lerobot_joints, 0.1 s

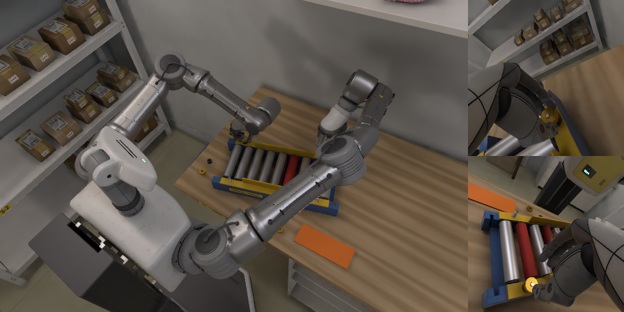R joints 94 44 -111 41 -38 110 29, 665 -266 156, 0 0 -100, -94 34 0, 36, tips 14 24 134, 25 77 135, 7 76 135, -11 43 71. L joints 102 27 -95 99 110 -104 -167, 565 49 94, 0 0 -100, 28 -96 0, 18, tips 16 -32 134, 27 -66 136, 7 -67 135, -11 -44 65. Torso joints 630. Base. Camera -41 -505 1103, 41 43 -80, 59 -80 -12
{"right_j1.pos": 94.2, "right_j2.pos": 44.4, "right_j3.pos": -110.7, "right_j4.pos": 41.1, "right_j5.pos": -38.5, "right_j6.pos": 110.1, "right_j7.pos": 29.4, "right_grip.pos": 34, "right_thumb_x.pos": 14.3, "right_thumb_y.pos": 24.5, "right_thumb_z.pos": 134.3, "right_index_x.pos": 25.4, "right_index_y.pos": 76.5, "right_index_z.pos": 135.4, "right_middle_x.pos": 7.2, "right_middle_y.pos": 76.4, "right_middle_z.pos": 134.8, "right_ring_x.pos": -10.7, "right_ring_y.pos": 43.4, "right_ring_z.pos": 71.0, "left_j1.pos": 102.1, "left_j2.pos": 27.1, "left_j3.pos": -95.3, "left_j4.pos": 98.9, "left_j5.pos": 110.2, "left_j6.pos": -104.0, "left_j7.pos": -166.6, "left_grip.pos": 18, "left_thumb_x.pos": 15.5, "left_thumb_y.pos": -32.0, "left_thumb_z.pos": 134.1, "left_index_x.pos": 27.1, "left_index_y.pos": -66.2, "left_index_z.pos": 135.8, "left_middle_x.pos": 7.3, "left_middle_y.pos": -66.7, "left_middle_z.pos": 135.1, "left_ring_x.pos": -10.5, "left_ring_y.pos": -43.8, "left_ring_z.pos": 65.2, "t1.pos": 630.1, "forward.pos": 0.0, "left.pos": 0.0, "turn_left.pos": 0.0}

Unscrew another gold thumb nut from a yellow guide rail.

{"right_j1.pos": 94.3, "right_j2.pos": 44.4, "right_j3.pos": -110.7, "right_j4.pos": 41.1, "right_j5.pos": -38.5, "right_j6.pos": 110.2, "right_j7.pos": 29.5, "right_grip.pos": 35, "right_thumb_x.pos": 14.4, "right_thumb_y.pos": 23.9, "right_thumb_z.pos": 134.2, "right_index_x.pos": 25.5, "right_index_y.pos": 77.0, "right_index_z.pos": 135.4, "right_middle_x.pos": 7.2, "right_middle_y.pos": 75.5, "right_middle_z.pos": 134.8, "right_ring_x.pos": -10.7, "right_ring_y.pos": 43.2, "right_ring_z.pos": 70.3, "left_j1.pos": 101.7, "left_j2.pos": 26.9, "left_j3.pos": -94.7, "left_j4.pos": 91.8, "left_j5.pos": 119.6, "left_j6.pos": -103.4, "left_j7.pos": -155.2, "left_grip.pos": 3, "left_thumb_x.pos": 18.4, "left_thumb_y.pos": -61.8, "left_thumb_z.pos": 122.8, "left_index_x.pos": 22.9, "left_index_y.pos": -49.1, "left_index_z.pos": 129.1, "left_middle_x.pos": 5.8, "left_middle_y.pos": -51.0, "left_middle_z.pos": 127.6, "left_ring_x.pos": -10.5, "left_ring_y.pos": -44.8, "left_ring_z.pos": 62.2, "t1.pos": 629.3, "forward.pos": -0.1, "left.pos": 0.0, "turn_left.pos": 0.0}
